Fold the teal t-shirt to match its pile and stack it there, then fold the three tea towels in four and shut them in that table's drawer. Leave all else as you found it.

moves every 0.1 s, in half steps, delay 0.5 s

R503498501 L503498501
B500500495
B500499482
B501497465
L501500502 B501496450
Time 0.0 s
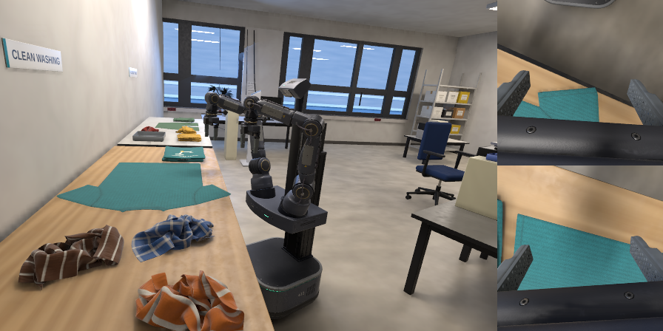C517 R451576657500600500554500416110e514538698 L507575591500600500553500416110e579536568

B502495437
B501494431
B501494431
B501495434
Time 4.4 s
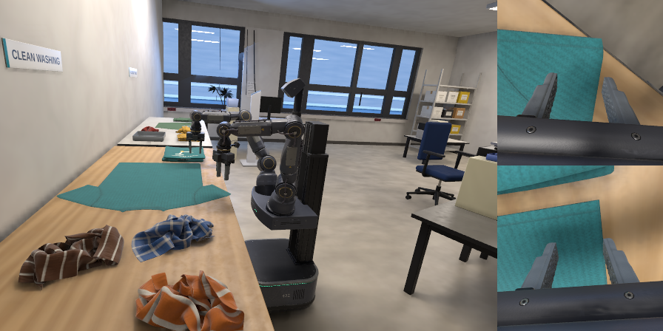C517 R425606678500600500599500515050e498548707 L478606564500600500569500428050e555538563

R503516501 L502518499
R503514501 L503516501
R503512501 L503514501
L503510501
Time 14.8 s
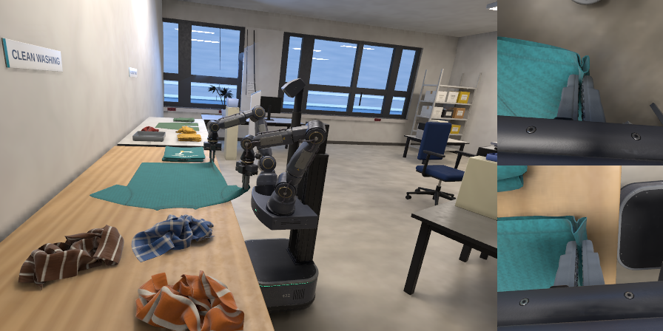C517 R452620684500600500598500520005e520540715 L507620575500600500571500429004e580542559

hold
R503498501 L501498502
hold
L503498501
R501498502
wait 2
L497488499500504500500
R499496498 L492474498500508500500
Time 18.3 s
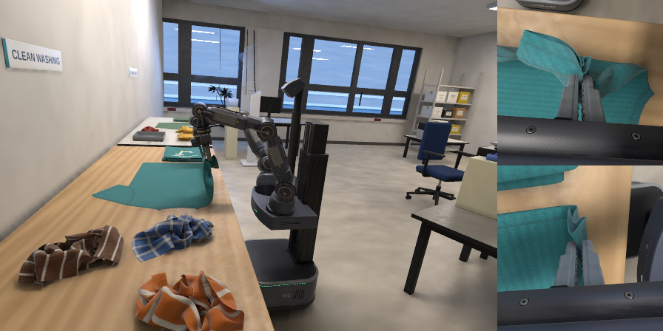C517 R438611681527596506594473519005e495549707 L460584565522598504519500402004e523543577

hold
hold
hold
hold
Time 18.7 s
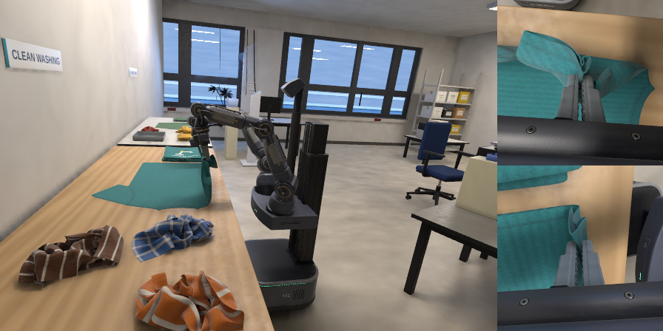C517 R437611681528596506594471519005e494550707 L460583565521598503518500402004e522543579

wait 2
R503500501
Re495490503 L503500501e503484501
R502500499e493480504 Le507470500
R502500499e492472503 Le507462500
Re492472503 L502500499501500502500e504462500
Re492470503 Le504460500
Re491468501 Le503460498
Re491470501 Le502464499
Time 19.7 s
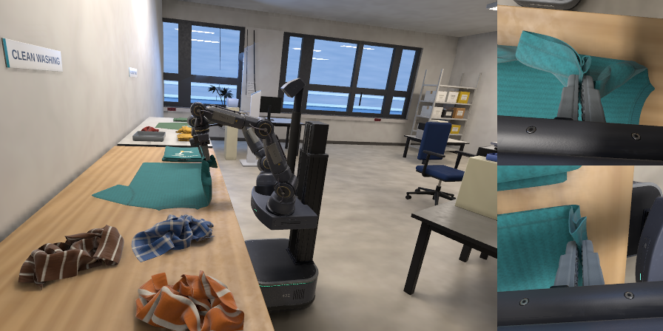C517 R437611681528596506594471519005e494549707 L460583565521598503518499402004e522542579

R501498502e493476500 Le499472498
Re493484500 Le498480501
R502496499 L503496501
hold
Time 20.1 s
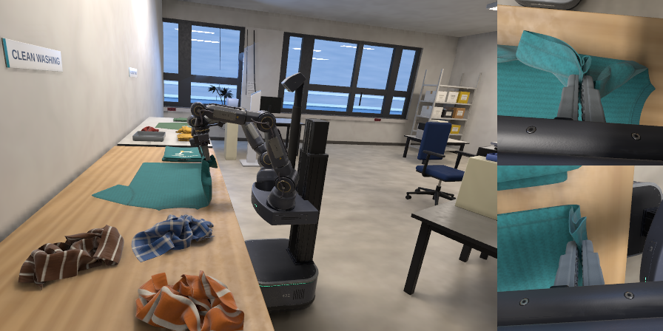C517 R437611681528596506594471519005e492543708 L460583565521598504518500402004e524534579

hold
hold
hold
hold
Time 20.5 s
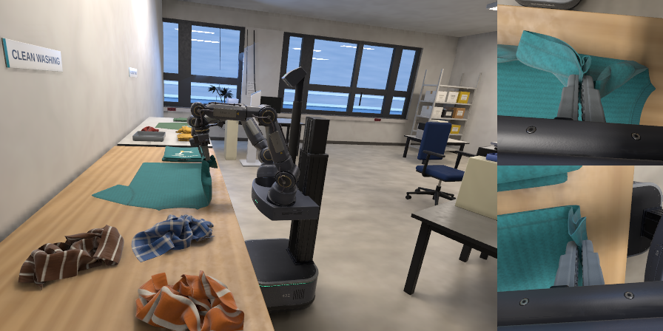C517 R437611681528596506594471519005e491538708 L460583565521598504518500402004e524528579

R503498501
R506500501 L504500500 B501500499
R508500502 L507500500 B503500499
R508498502 L510498501 B504500500
R511498502 L511498502 B505500501
R515498502 L517498504 B506500500
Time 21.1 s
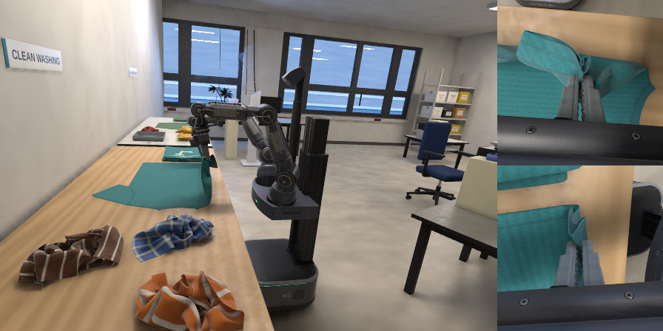C517 R437611681528596506594471519005e491537708 L460583565521598504518500402004e525527579

R518498503 L519498504 B508500500
R519498504 L519498504 B510500500
R522498505 L521500503 B511500500
R524498504 L524500504 B512500500
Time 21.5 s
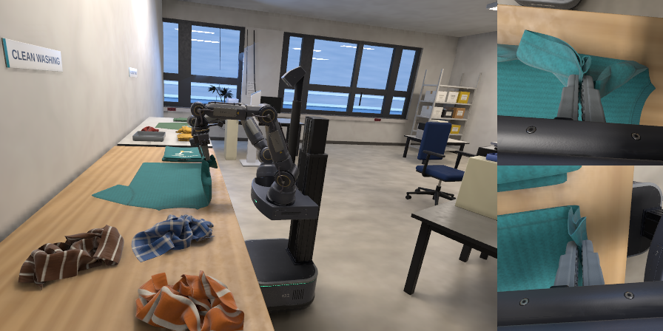C517 R437611681528596506594471519005e491537708 L460583565521598504518500402004e525527579

R527498504 L527498504 B512500500
R529498505 L529498505 B513500500
R530498507 L530498507 B514500500
R532498506 L532498506 B515500501
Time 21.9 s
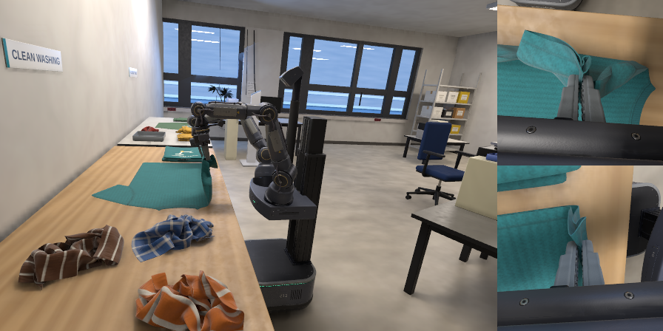C517 R437611681528596506594471519005e490535709 L460583565521598504518500402004e525525577

R532500506 L532498506 B516500501
R535498506 L535498506500502500500 B516500500
R533498507 L533498507 B517500500
R538498507 L538498507 B518500500
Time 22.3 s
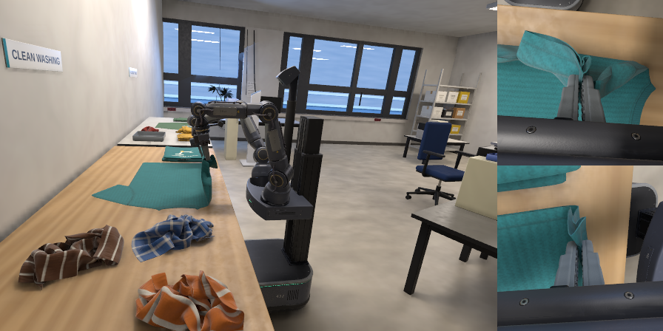C517 R438611681528596506594472519005e490533709 L460583565520598504518500402004e525523575

R538498507 L535498506 B518500500
R536498508 L536500508 B517500500
R538498507 L538498507 B517500500
R537498505 L538498507 B518500501
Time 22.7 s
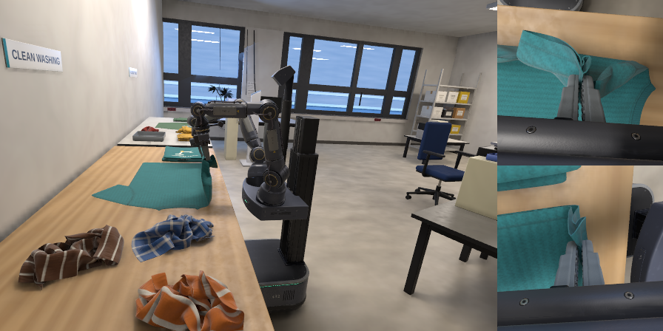C517 R438611681528596506594471519005e489531710 L460583565520598504517500401004e526522572

R535498506 L535498506 B518500501
R533500507 L535500506 B517500500
R536500508 L535498506 B516500500
R536498508 L536498508 B517500500
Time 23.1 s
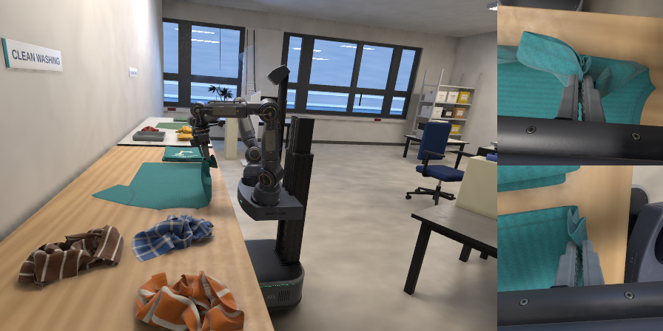C517 R438611681528596506594472519005e488528710 L460583565520598503517500401004e526521566

R532498506 L532498506 B516500500
R530498507 L530500507 B515500500
R532498506 L532498506 B515501500
R528498506 L528498506 B514501500
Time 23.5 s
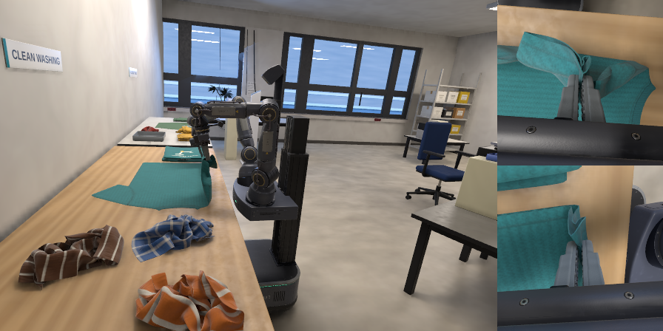C517 R438611681528596506594471519005e487527709 L460583565520598504517500402004e526522562

R527498504 L524498504 B512500500
R525498505 L525500505 B512499501
R522500505 L524498504 B511500500
R519500504 L521498503 B510500500
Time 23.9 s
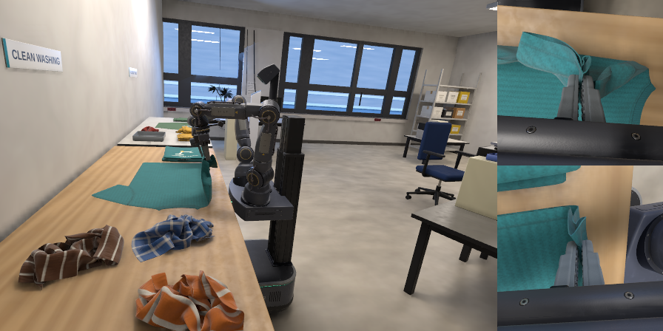C517 R438611681528596506594472519005e487525709 L460583565520598504517500402004e526523557

R518500503 L518498503 B508500500
R515498502 L517500504 B507500501
R514498503 L514500503 B506500500
L508498502 B504500500
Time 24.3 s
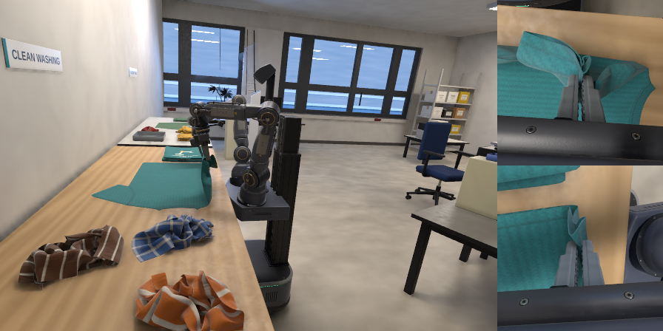C517 R438610681528596506594472520005e487524708 L460583565520598503518500402004e525524552

R507498503 L507498503 B503500500
R506498501
hold
hold
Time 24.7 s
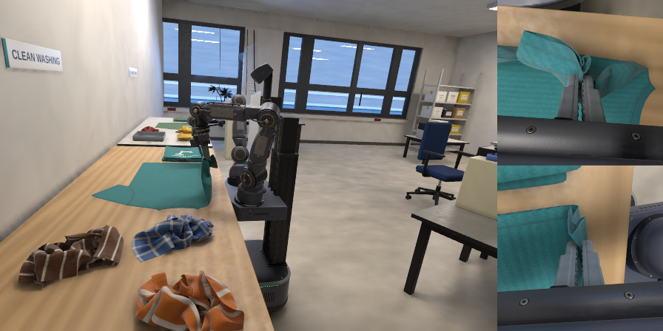C517 R438611681528596506594471520005e487524708 L460583565521598504517500402004e525525549

hold
hold
hold
hold
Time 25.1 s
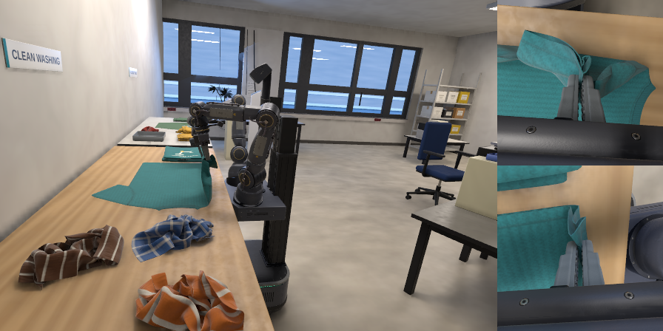C517 R437611681528596506594471520005e487524708 L460583565521598504517500402004e524526548

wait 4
R498498501 L488498496501504497500
R493500500501500497500 L471498492500508496500
R487502499501500494500 L454500491500510493500
R485504498503500493500 L444502491500512493500
R485504498503500493500 L442504487500514493500
R485504498500500493500 L445506488500516493500
R485504498500502493500 L449512490500516493500
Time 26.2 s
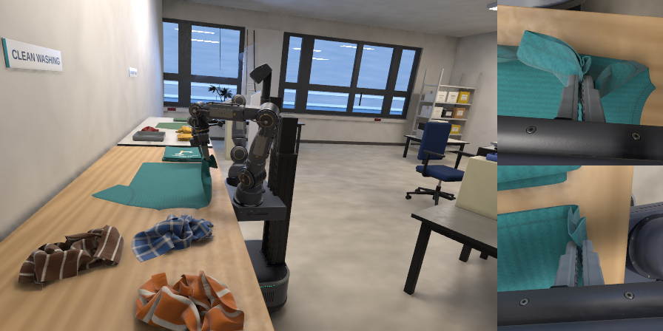C517 R437610681528596506594471520005e485524707 L458583564522598504516500401004e521524551

R485506498502502492500 L447520491501516490500
R486510497502500492500 L451530491501516490500
R486512497502498492500 L453536490499514491500
R488512496502500492500 L457540489497514492500
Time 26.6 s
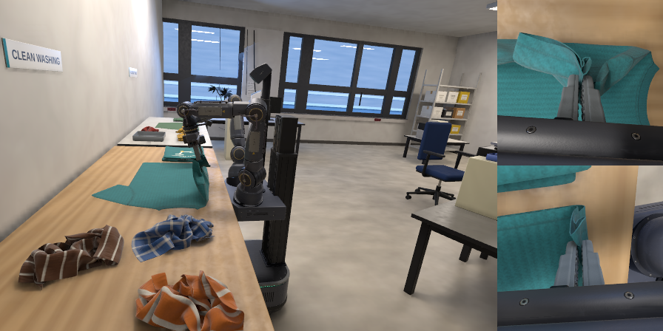C517 R434611680532594507592467519005e480525707 L448583562527596502508500400004e510522559

R488512496502500489500 L457542489499516491500
R489514498502500489500 L459546491499516491500
R492516498502500492500 L462548493499514491500
R493514497502500492500 L467550493497514492500
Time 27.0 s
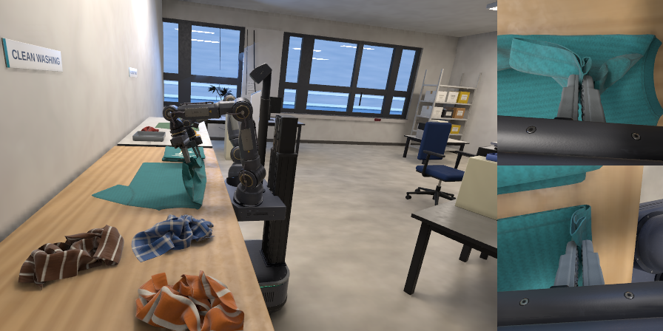C517 R430613680539592508590461518005e471527706 L435589560535594499496500400004e491523567

R493514497502500492500 L471550492497516492500
R493514497502500492500 L474554493497516492500
R494514499502500492500 L478556495497516492500
R496510500502500489500 L481558496496516490500
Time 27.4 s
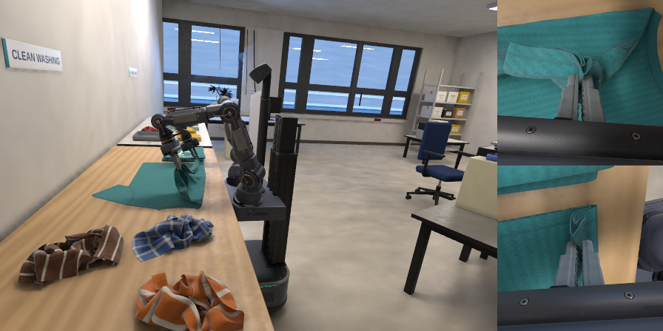C517 R427616679545589509587454518005e463529705 L426598558541591494485500401004e477528571

R497506502502500489500 L485554498496516490500e454534520
R498502501502500492500 L489542498497514492500
R502498499500500493500 L494530499498512494500
L499514498
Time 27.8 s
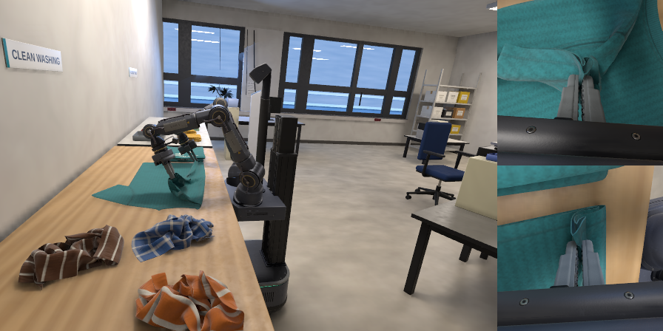C517 R426619679550586510584448517005e457532704 L420609556546588488475500403004e466534573

L502506499499502498500
hold
hold
hold
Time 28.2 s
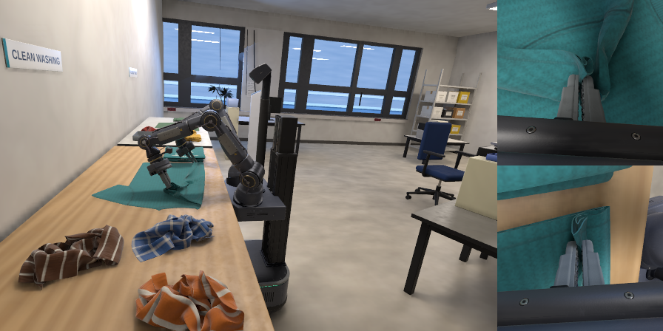C517 R425621679556582512580443516005e453534703 L417619556550585482465500406004e460539576

hold
R502500499
R501500497
hold
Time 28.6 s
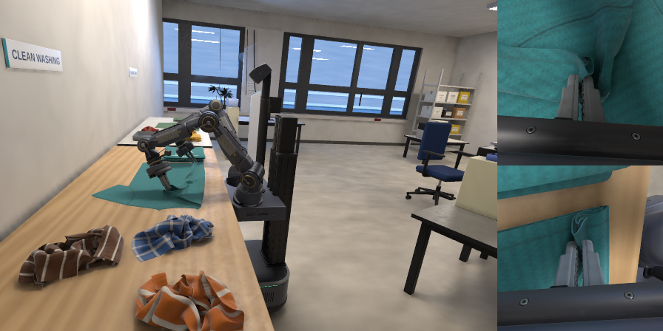C517 R425621679557581511579441516005e452534703 L417621556551584480463500407004e458540576

R502498499
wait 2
L508484497
L515468498500496500500
L527450497500492500500
L535442499500490500500
L539440499500490500500
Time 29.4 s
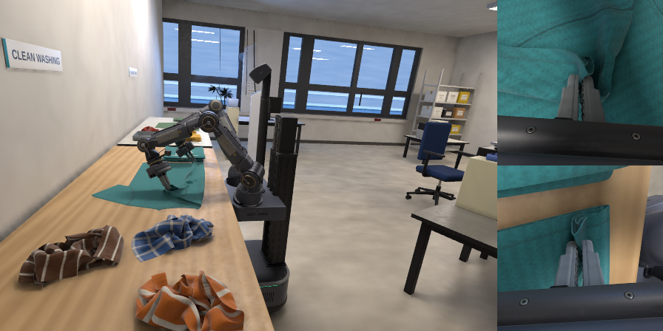C517 R425621679557581511579441517005e452534703 L417621556551584480463500407004e458540576

L542444499500490500500
L545450500501488502500
L547454503502490503500
L554456506501490502500
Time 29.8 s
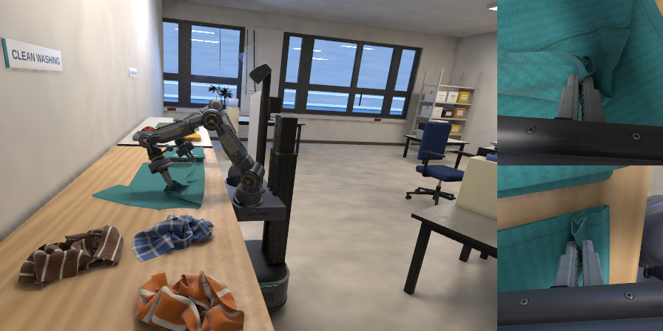C517 R425621679557581511579441517005e452534703 L420614555551584482466500406004e462537575

L559458507499490503500
L564462507500488504500
L564468507502488503500
L551476505501492502500
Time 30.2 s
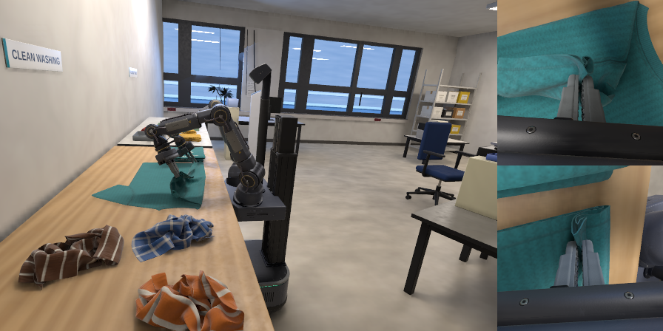C517 R425621679557581511579441517005e452534703 L429603556551585486474500403004e472531573

L534484505500494500500
L518492503
hold
hold
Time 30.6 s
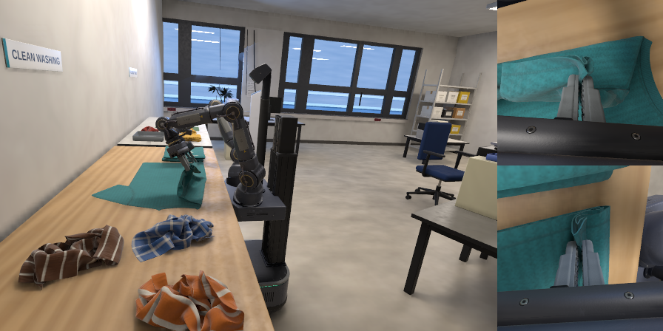C517 R425621679557581511579441517005e452534703 L441594557550586490481500402004e485525569

hold
hold
hold
hold
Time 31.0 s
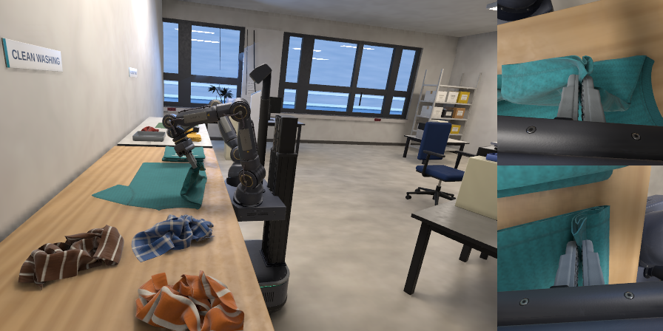C517 R425621678557581511579441516005e452534703 L447592558550586492485500401004e494523566

L513486501501496502500
L524472504499492503500
L538462507500488504500
L547464510500484504500
L554468511500484504500
L557476511500484504500
L561482513500486504500
L562488515500488504500
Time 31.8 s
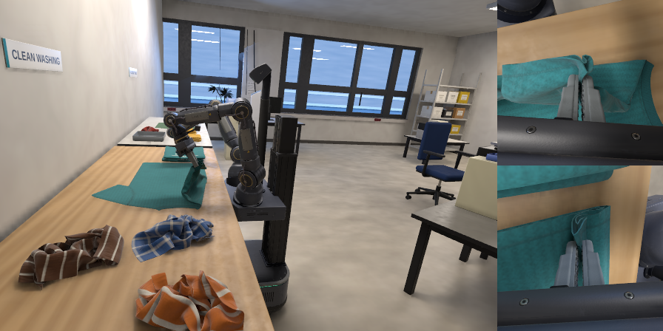C517 R425621678557581511579441517005e452534703 L449589558549587494488500401004e497522565

L550492511499490503500
L535496506501494502500
L517498504
hold
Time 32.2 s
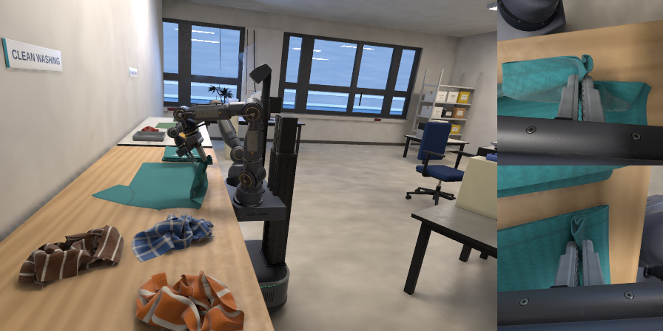C517 R425621678557581511579441517005e452534703 L459583561546589499498500400004e510522559

hold
hold
hold
hold
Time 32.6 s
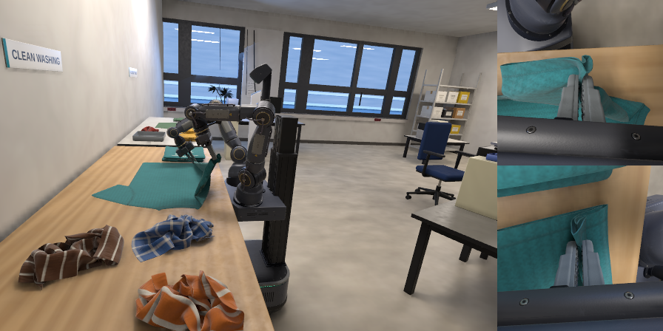C517 R425621678557581511579441516005e452534703 L469581563544590502505500400004e521524551

hold
hold
hold
hold
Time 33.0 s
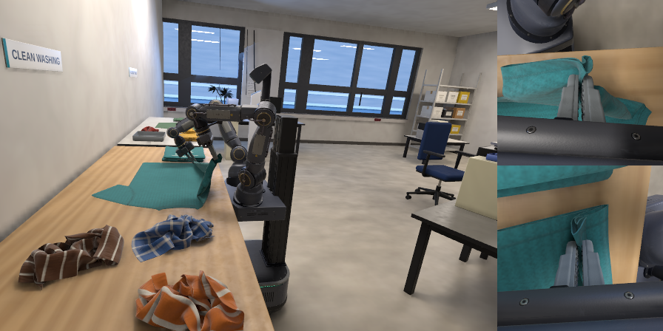C517 R425621678557581511579441517005e452534703 L470581563544590502505500400004e521525551

hold
R508490502500500504500 L509502504498494504500
R515478502499500510500 L520506506498488508500
R524468504497500518500 L531512508499484513500
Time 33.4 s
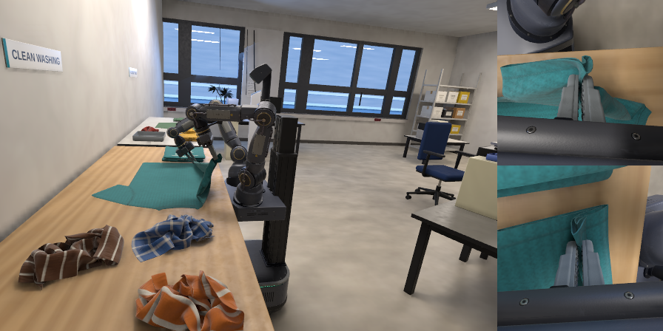C517 R425621678557581511579441516005e452534703 L469581563544590502505500400004e521525551

R527466504497500521500 L534516509498480515500
R530470507495500522500 L536520512497478518500e558536449
R532476506495500522500 L537520514497480518500
R532484506497500521500 L539524513496480517500
R533492507496500519500 L539528513497480514500
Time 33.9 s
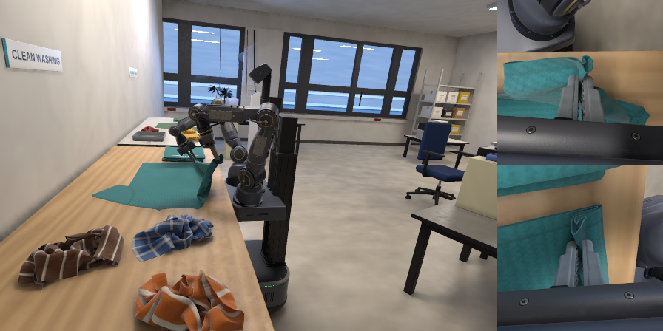C517 R427618679554584511582445517005e455532703 L472582564540592504511499401004e524526549

R534498509496500517500 L541532512496482512500
R536500508496500517500 L544534513496484512500
R536502508498500515500 L545536514498484511500
R535502506497500514500 L543536515496484509500
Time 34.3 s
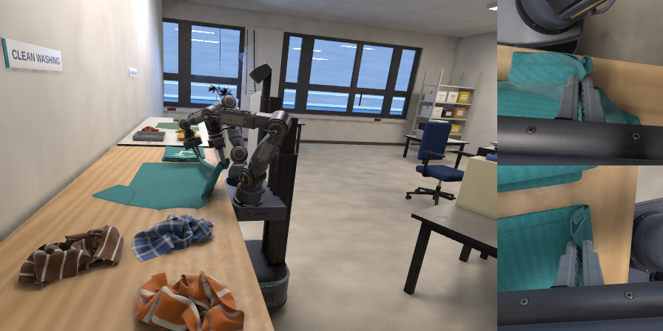C517 R433612680538592508590461518005e475525707 L480588567526596507527499404004e539535537

R528502506498500511500 L535530513497488507500
R519502504498500508500 L524520508499492506500
R511502502 L511510502
hold
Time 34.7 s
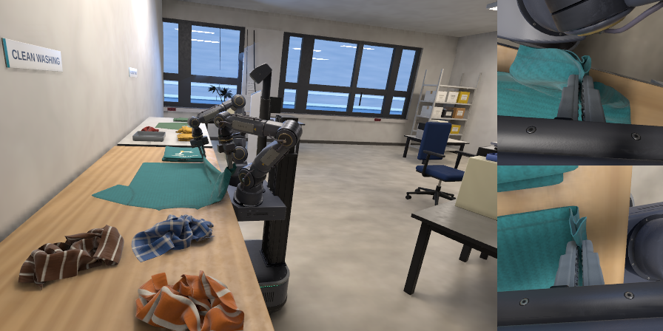C517 R440612681528596506594472519005e486524708 L488594569518598506537499407004e546541533

hold
hold
hold
hold
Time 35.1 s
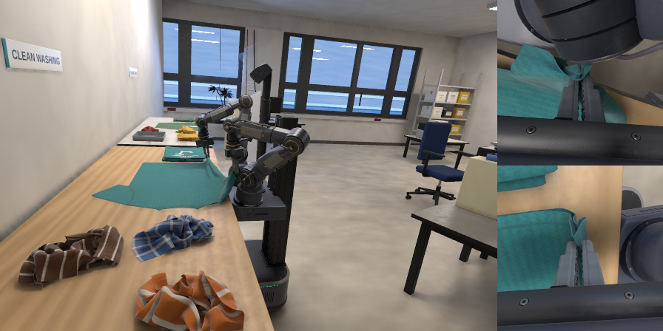C517 R445613682520598504596479519005e498524708 L494599571512599506544500410004e554548531

hold
R499498503
hold
hold
R500500500
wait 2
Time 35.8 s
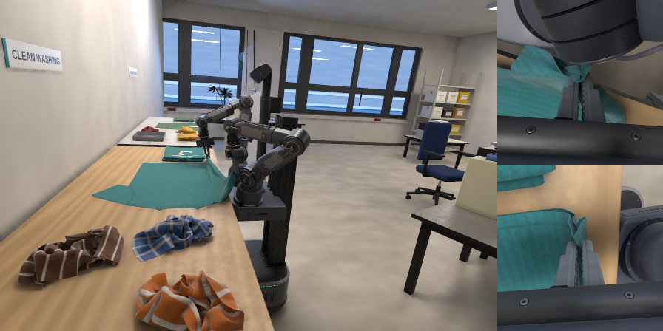C517 R445613682521598504596479519005e499524708 L494600571512599506544500410004e555548531

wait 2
R498498501 L490490499501502497500
R494498499501500497500 L478480495501508494500
R492496498501500494500 L461472491503512493500e456466509
R490494499501500494500 L450470489503514493500
R487494499501500494500 L445472488502516492500
R486496497501500494500 L446476487504518491500
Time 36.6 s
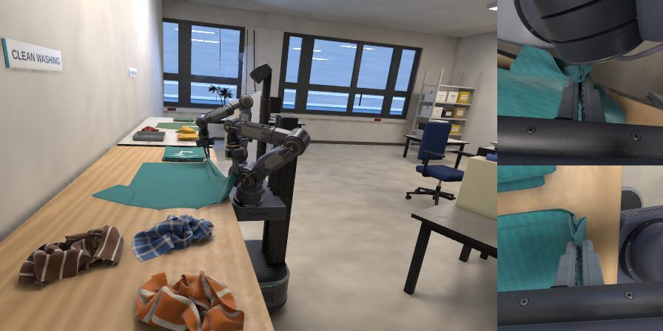C517 R445613683521598504596479519005e498524708 L494600571512599506544500410004e555548531

R486498497502500492500 L449484487502518489500
R486498497502500492500 L449488487502518489500
R485498498502500492500 L446492487501520487500
R485496498501500490500 L442492487502522485500
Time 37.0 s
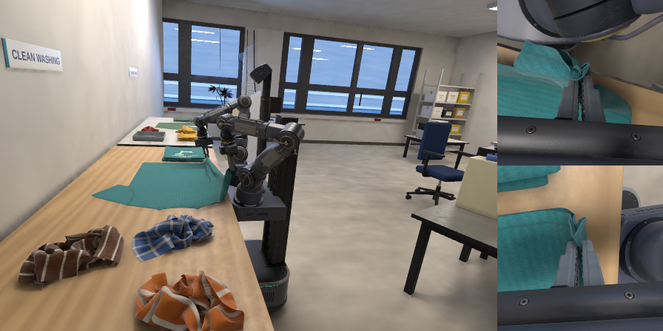C517 R443612682523597505595476519005e495524708 L487595570517598507537500407004e547542533

R483498496501500490500 L443494489502522485500
R483498496501500490500 L445496488502522485500
R485498495504500491500 L451502486502520485500
R486500497504500491500 L451506486500520486500
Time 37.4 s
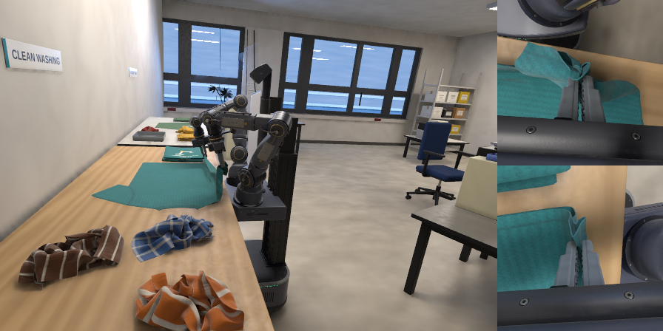C517 R440611682529595506594470519005e487524708 L474591566527596506523500403004e531529543

R486504497501500490500 L451516486499520487500
R485508498501500490500 L453524485500518488500
R485510498502500489500 L454534484500518488500
R485510498504500491500 L454540484500518488500
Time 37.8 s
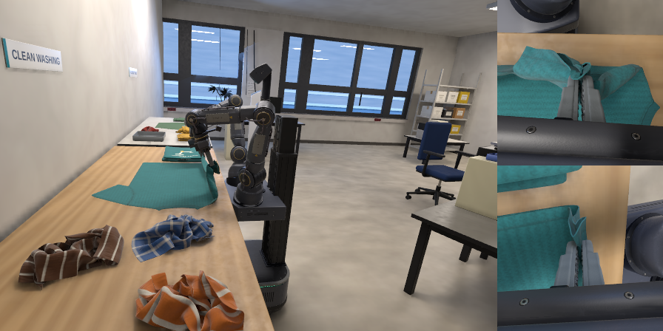C517 R436611681536593507591463519005e479525707 L462590564539592503508500400004e514522556

R486512497502500492500 L455542489497520488500e419516540
R486512497502500492500 L456540490497520488500e422520538
R486512497501500490500 L459538491498518489500e431524530
R486512497502500492500 L462538489498516494500
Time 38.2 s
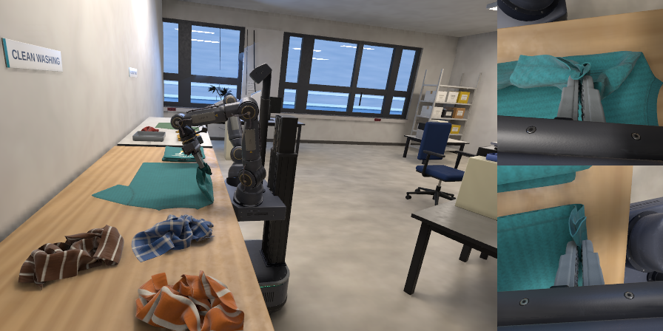C517 R433612680542590508589457518005e472526706 L453593561548588498496500400004e501521564

R488512496502500492500 L463542490498514494500
R491514496502500492500 L466544491497514492500
R489516498502500492500 L466548491497516492500
R489516498503500493500 L469548492497516495500
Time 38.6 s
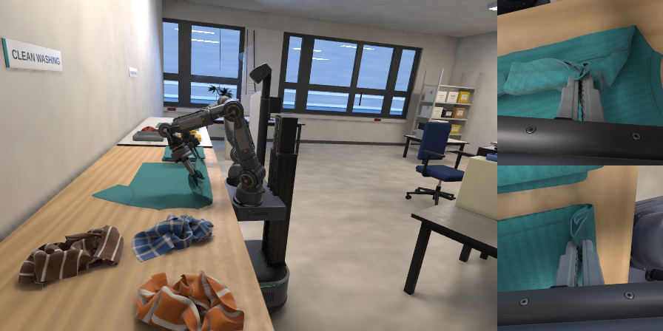C517 R430615679548587510585451517005e464529705 L443601558555583490482500402004e484525572

R493512497501500494500 L477540493498512497500
R497506499 L485526495498508497500
R500502500 L493514497
L499502498
